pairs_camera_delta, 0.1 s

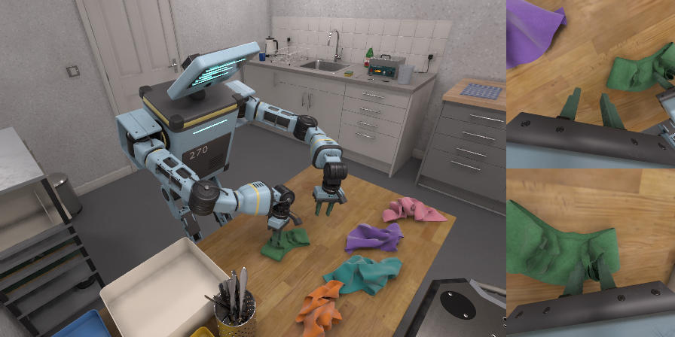R 95 300 1129, -10 94 33, -51 24 -83, 24. L 291 185 1152, -10 85 53, -99 -3 -13, 36. Base. Camera 1651, -4 -84 -54

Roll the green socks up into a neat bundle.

R: position x=+5 y=-5 z=+7 rotation rx=+3.5 ry=+1.0 rz=-1.8 | L: position x=+0 y=+0 z=+0 | base forward=+0 left=+0 turn_left=+0.0
